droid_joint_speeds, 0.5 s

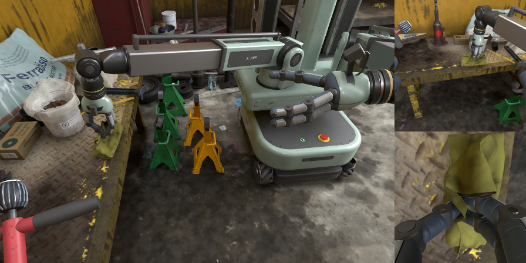R joints 68 100 276 -3 -93 -158, 310 -838 499, 1 -14 -99, 0 99 -14, 0, tips 0 -6 146, 12 6 148, -12 5 147. L joints -29 106 244 76 -81 19, 540 -370 759, -27 -95 -18, -96 28 0, 126, tips 0 75 145, 12 -74 147, -12 -74 147. Torso joints 106. Camera 916 -546 1024, -73 3 -68, 8 100 -4

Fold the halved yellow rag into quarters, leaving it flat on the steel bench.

[0.00, -0.03, -0.001, -0.01, 0.06, 0.00, 1.00, 0.000, 0.000, 0.000, 0.000, 0.000, 0.000, 0.000, 0.000, 0.000, 0.00, 0.00, 0.000, 0.00, 0.00, 0.00, 0.00, 0.000, 0.000, 0.000, 0.000, 0.000, 0.000, 0.000, 0.000, 0.000, 0.000]
